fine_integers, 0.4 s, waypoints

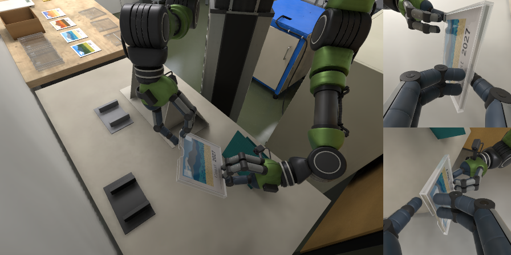R 491 -176 280, 39 63 -67, -2 73 68, 21, tips 0 -47 146, 12 -10 131, -12 -9 133. L 556 -95 237, 2 -97 23, 13 -23 -97, 2, tips 0 32 149, 12 13 124, -12 13 124. Base. Camera 778 -173 654, -63 1 -78, -4 100 5
49126,-17619,27980,1858,25577,10184,2084,0,-4704,14565,1151,-957,13148,-1152,-862,13323,55599,-9515,23665,996,18788,-23724,151,0,3178,14944,1151,1320,12448,-1151,1314,12445,0,0,0

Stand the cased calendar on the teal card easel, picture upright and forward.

49936,-16002,26670,1865,25568,10187,2064,0,-4684,14576,1151,-933,13148,-1151,-950,13184,55627,-9506,23689,938,18721,-23728,0,0,1356,14602,1152,2139,11745,-1151,2147,11727,31,23,-6
